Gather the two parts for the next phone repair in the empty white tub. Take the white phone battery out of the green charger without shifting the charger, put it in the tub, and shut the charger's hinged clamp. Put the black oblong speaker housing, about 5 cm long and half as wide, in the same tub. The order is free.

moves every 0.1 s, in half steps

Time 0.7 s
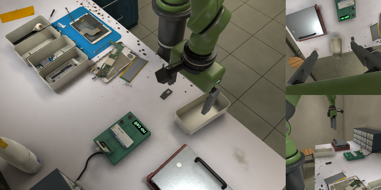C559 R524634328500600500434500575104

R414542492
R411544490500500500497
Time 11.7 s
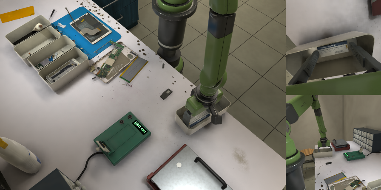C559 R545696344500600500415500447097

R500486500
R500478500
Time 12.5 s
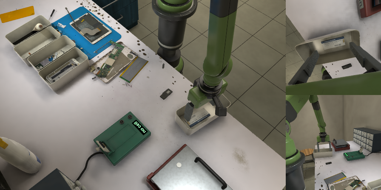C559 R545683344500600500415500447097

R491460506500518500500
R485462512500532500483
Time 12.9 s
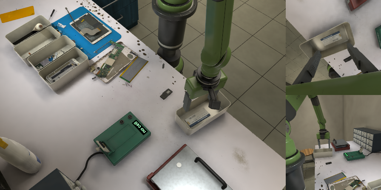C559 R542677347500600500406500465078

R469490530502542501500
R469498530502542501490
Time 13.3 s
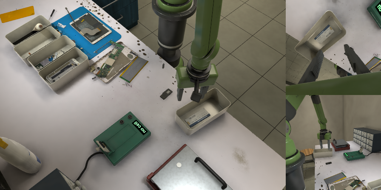C559 R535676353500600500400500493061

R466504530500540500500
R466506530500540500490
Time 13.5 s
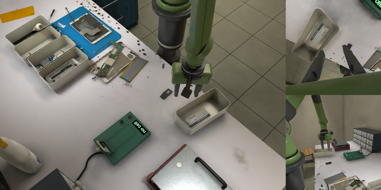C559 R532677356500600500400500507052

R466508530500542500500
R469508530500542500490
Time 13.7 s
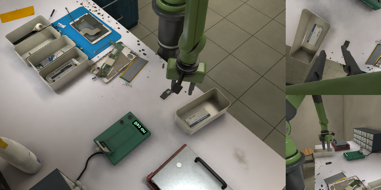C559 R529677359500600500402500522044

R469510530500540500500
R470514528500540500500
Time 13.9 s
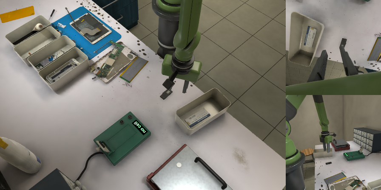C559 R526678361500600499406501534037

R470518528502542501500
R471522527502540501500
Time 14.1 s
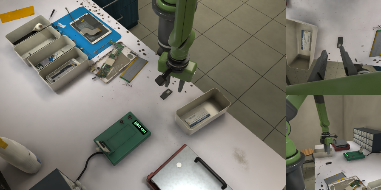C559 R523680364500600500412500548037

R472528525500540500500
R479532522500540500500
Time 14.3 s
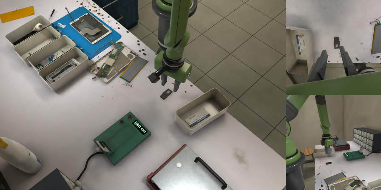C559 R520683366500600500419500559037

R483536515500536500500
R488538511500528500500
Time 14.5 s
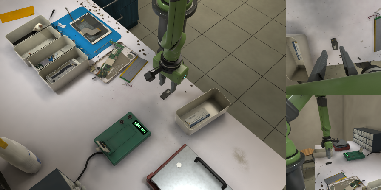C559 R519686368500600500425500566037

R491536506500516500500
R498534503
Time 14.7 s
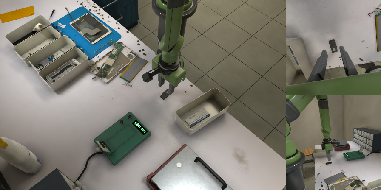C559 R518689368500600500430500571037

R500530500
R502524501
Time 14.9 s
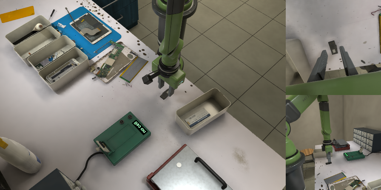C559 R518693368500600500430500572037

R500518500
R500514500
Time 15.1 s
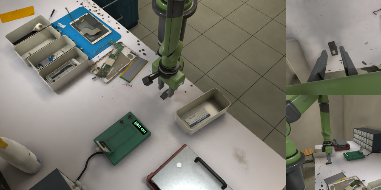C559 R518695369500600500430500572037

R500510500
R500508500
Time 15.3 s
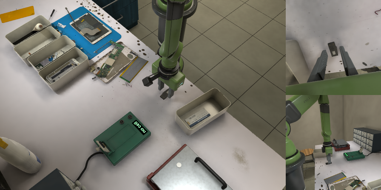C559 R518696369500600500430500572037

hold
hold
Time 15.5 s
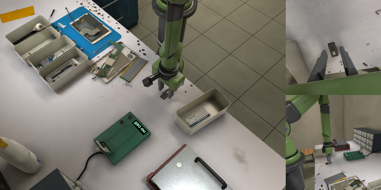C559 R518696369500600500430500572037

hold
R500504500
R501508498
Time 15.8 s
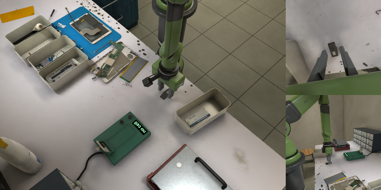C559 R518696368500600500430500571037

R499512497
R499512497500500500500
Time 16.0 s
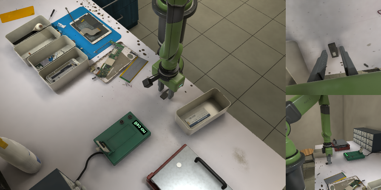C559 R518697368500600500430500571037

R500512500
R502510501500500500492
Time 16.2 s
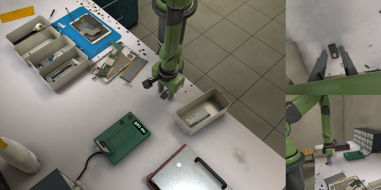C559 R518699368500600500430500572037

R500506500
R500504500500500500484
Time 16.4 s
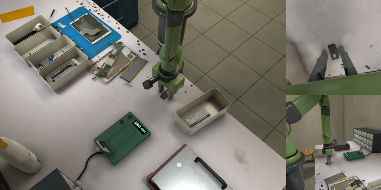C559 R518699368500600500430500572032

hold
R500504500
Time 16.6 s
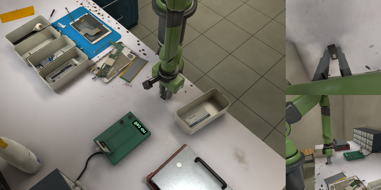C559 R518699368500600500430500572022

R499504502500500500492
R500504500500500500494
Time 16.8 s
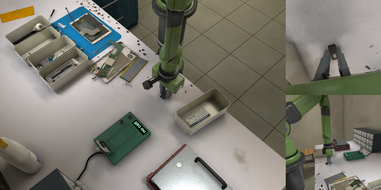C559 R518700368500600500430500572015

hold
hold
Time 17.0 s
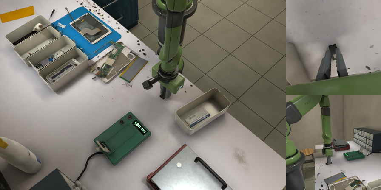C559 R518700368500600500430500572014

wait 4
R500498500
R500494500500500500510
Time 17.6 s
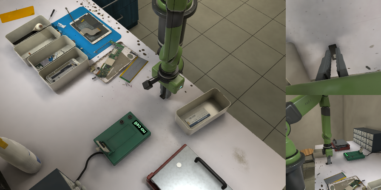C559 R518700368500600500430500572015

R500492500
R499492502500500500517
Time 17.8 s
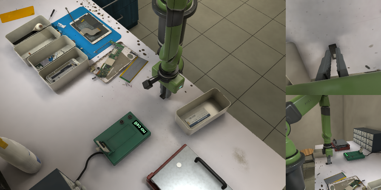C559 R518699368500600500430500572018

hold
R498498503
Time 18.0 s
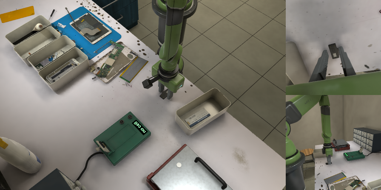C559 R518698368500600500430500572032

hold
hold
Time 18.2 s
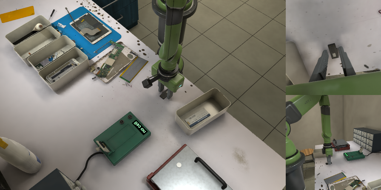C559 R518698369500600500430500572032

R498502499
R500504500
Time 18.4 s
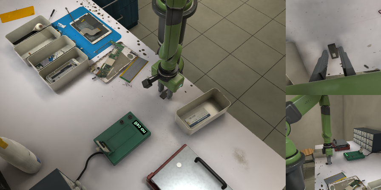C559 R518699369500600500430500572032

R500506500
R500508500
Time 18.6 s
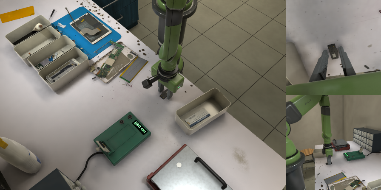C559 R518699369500600500430500572032

R500508500
R500506500
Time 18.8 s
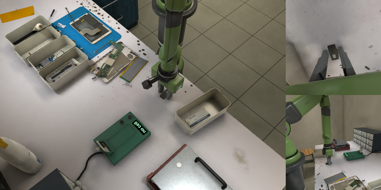C559 R518700369500600500430500572032

hold
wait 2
R500504500500500500495
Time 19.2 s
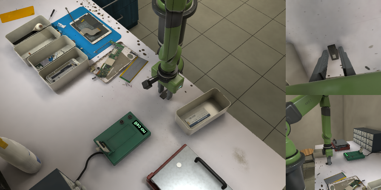C559 R518700369500600500430500572032

R500504500500500500490
hold
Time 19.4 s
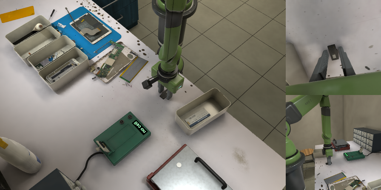C559 R518700369500600500430500572027

hold
hold
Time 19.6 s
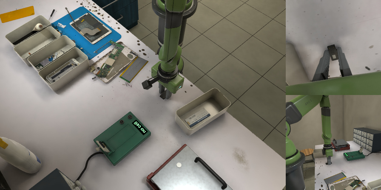C559 R518700369500600500430500572023

R500502500500500500492
hold
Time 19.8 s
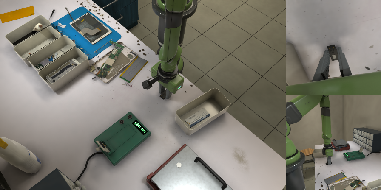C559 R518700369500600500430500572023

hold
hold
R500502500500500500504
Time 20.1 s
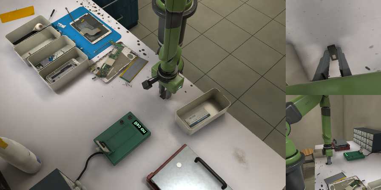C559 R518700369500600500430500572022

hold
hold
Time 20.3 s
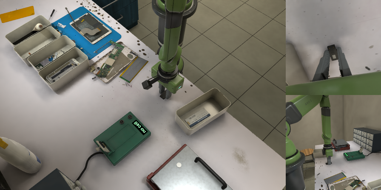C559 R518700369500600500430500572022

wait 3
R500496500
R500488500
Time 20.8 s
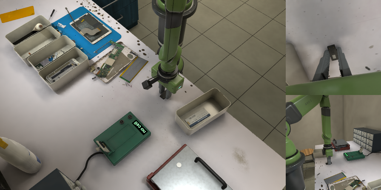C559 R518700369500600500430500572022

R500474500
R500462500
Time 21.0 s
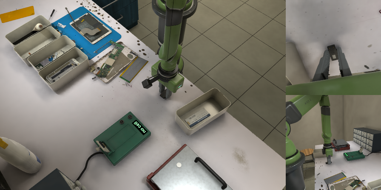C559 R518698369500600500430500572022

R501450498
R504444498
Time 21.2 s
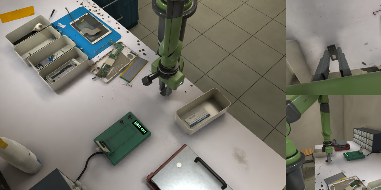C559 R518693368500600500430500572022

R513444494
R521448490
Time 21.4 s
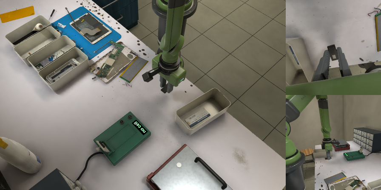C559 R519688368500600500430500572022

R530456486
R540464483501502498500
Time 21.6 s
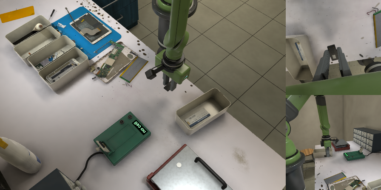C559 R521683367500600500430500572022

R548474481502506497500
R552482479504510493500
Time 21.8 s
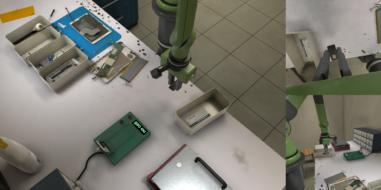C559 R526680365501600501431500573022

R554488475504510493500
R554490475504510493500
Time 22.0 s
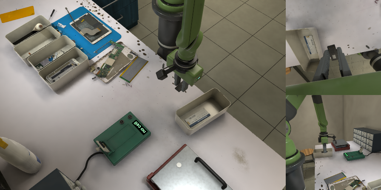C559 R531679363503600502434500575022

R554490475504510493500
R554490475504510493500
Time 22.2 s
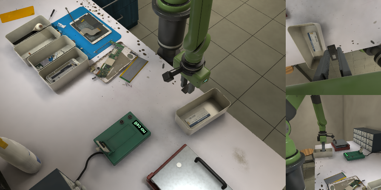C559 R536678360505600503437500577022

R556490476504510493500
R556492476504510493500
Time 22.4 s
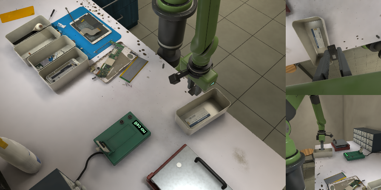C559 R542677358507600505439500579022

R556494476504510493500
R553500477504510493500
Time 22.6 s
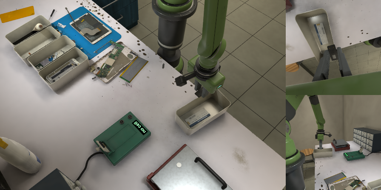C559 R547676356509599506442500582022

R549506479503508495500
R541514484503508495500
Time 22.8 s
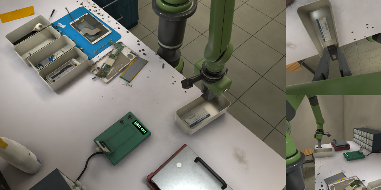C559 R552677354511599507445500583022

R530518491
R517520496
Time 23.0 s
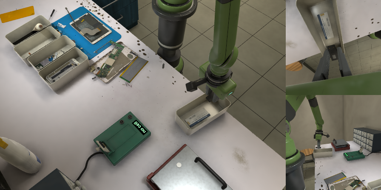C559 R555678353512599508446500584022

R508516498
R503512499
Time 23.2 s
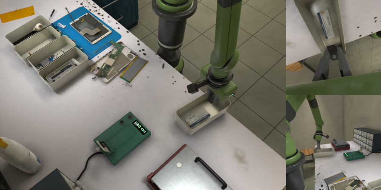C559 R557680352513599508446500584022

hold
R500502500
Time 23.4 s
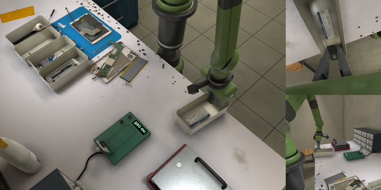C559 R557681352513599508446500584022

hold
hold
R500506500
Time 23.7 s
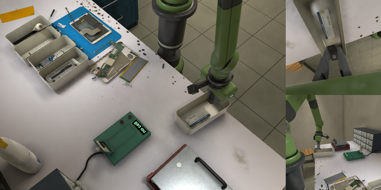C559 R557681352513599508446500584022

R501512503
R502524504
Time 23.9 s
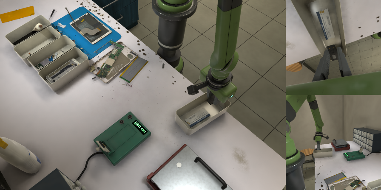C559 R557683353513599508446500584022

R504532505
R505538503
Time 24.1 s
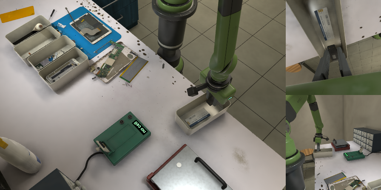C559 R557685353513599508446500584022

R506538502
R505540503
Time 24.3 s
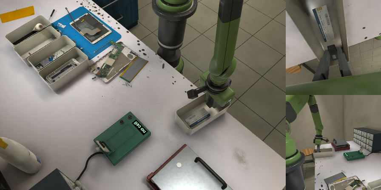C559 R558689353512599508446500584022

R505540503
R505538503
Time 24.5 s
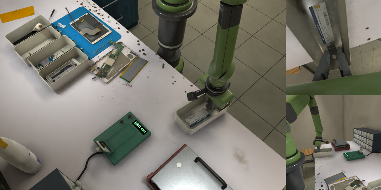C559 R558694354513599508446500584022

R504534500
R504528500
